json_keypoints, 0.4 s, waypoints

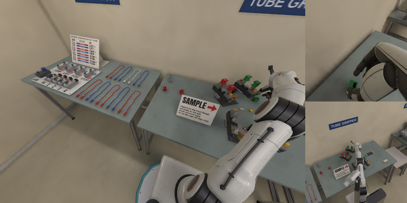R 851 -388 78, 41 12 -90, 25 -97 -2, 20, tips 21 38 176, 21 95 178, 9 62 106, -14 57 94, -30 55 85. Base. Camera 15 184 643, 61 25 -76, 38 -93 0
{"arm": {"points": [801.9, -403.1, 186.8, 846.1, -369.1, 78.7, 855.9, -407.5, 77.9], "thumb": [21.3, 37.6, 176.4], "index": [21.4, 95.3, 178.3], "middle": [9.2, 61.7, 106.0], "ring": [-14.0, 57.1, 93.9], "little": [-30.0, 55.3, 84.7]}, "base": [0.0, 0.0, 0.000]}

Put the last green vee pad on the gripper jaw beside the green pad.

{"arm": {"points": [795.5, -409.8, 136.8, 840.4, -371.8, 29.1, 853.1, -421.4, 29.0], "thumb": [21.3, 29.6, 176.4], "index": [21.4, 103.3, 178.3], "middle": [9.0, 61.3, 105.3], "ring": [-14.1, 57.1, 93.5], "little": [-29.8, 55.0, 84.1]}}
